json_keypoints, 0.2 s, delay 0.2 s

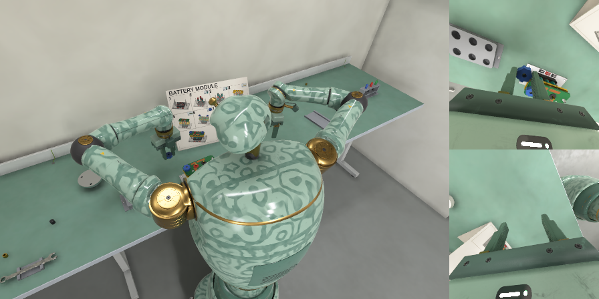R 429 -316 148, 0 0 -100, -97 25 0, 70. L 460 170 141, 0 0 -100, 28 -96 0, 30. Base. Camera -353 273 966, 65 -29 -71, -39 -92 2
{"right": {"points": [428.7, -315.7, 268.2, 472.3, -327.7, 148.4, 385.6, -304.8, 148.1]}, "left": {"points": [459.3, 169.6, 261.4, 466.4, 146.1, 141.3, 452.6, 194.2, 141.5]}, "base": [0.0, 0.0, 0.000]}

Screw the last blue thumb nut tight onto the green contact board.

{"right": {"points": [428.5, -315.8, 268.2, 472.3, -327.8, 148.4, 385.6, -304.9, 148.0]}, "left": {"points": [428.5, 47.5, 259.1, 440.9, 32.0, 139.3, 417.2, 62.3, 139.0]}, "base": [0.0, 0.1, 0.000]}
